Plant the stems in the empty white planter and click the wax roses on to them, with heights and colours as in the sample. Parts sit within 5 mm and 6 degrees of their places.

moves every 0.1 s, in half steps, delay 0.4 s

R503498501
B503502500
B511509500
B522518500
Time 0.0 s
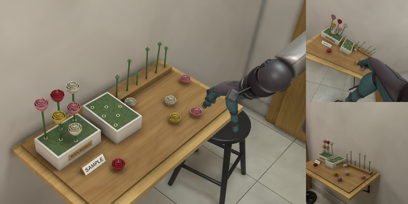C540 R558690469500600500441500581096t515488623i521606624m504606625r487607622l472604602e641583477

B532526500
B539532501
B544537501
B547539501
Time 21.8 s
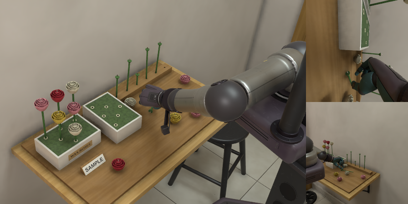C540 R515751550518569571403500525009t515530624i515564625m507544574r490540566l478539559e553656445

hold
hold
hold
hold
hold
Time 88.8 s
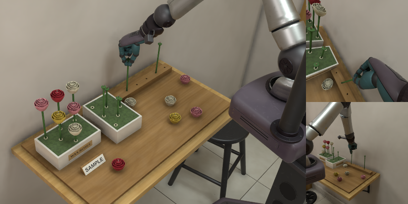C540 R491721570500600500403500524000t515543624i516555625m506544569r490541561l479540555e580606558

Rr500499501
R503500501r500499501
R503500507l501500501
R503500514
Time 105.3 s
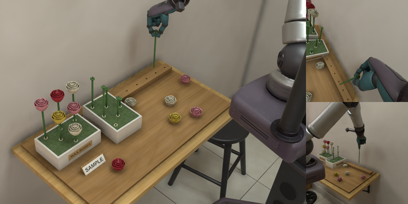C540 R514699587500600500403500524000t515539624i516556625m506544566r490541559l478541553e618605569

R453448373e456456425
R452452371e455462428
R451458369498498501500e454468430
R449466368e451476435
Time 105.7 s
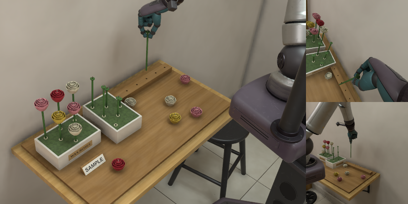C540 R506689567500600501403500524000t515539624i516557625m506544566r490541559l478541553e611595557

R448474366e447484441
R448488366e440490446
R450502367e432498453
R454530376e422506459
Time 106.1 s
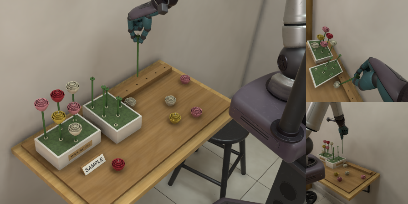C540 R498682547500600500403500523000t516539624i516557625m506544566r490541559l478541553e604588545

R460560391e413516465
R471592421e409524471
R484612448e411530475
R494606472
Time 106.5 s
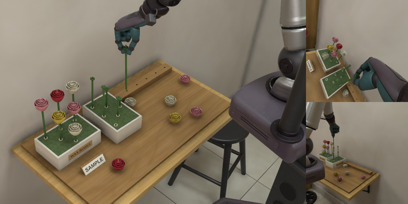C540 R489681526500600500403500523000t516539624i516557625m506544566r490541559l478541553e595586537

R501586487
R504554494
hold
hold
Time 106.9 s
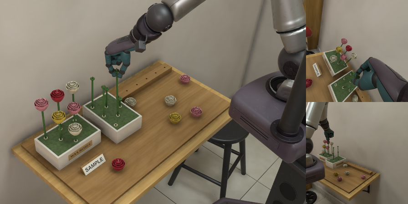C540 R484695514500600500403500523000t516539624i516557625m506544566r490541559l478541553e581589532

hold
R502500499
hold
hold
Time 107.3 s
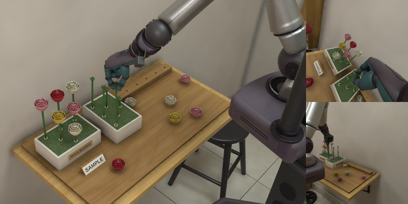C540 R484704513500600500403500523000t516539624i516557625m506544566r490541559l478541553e574592530

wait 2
R500506504
R497512508
R496512506
R498508505
R501506502
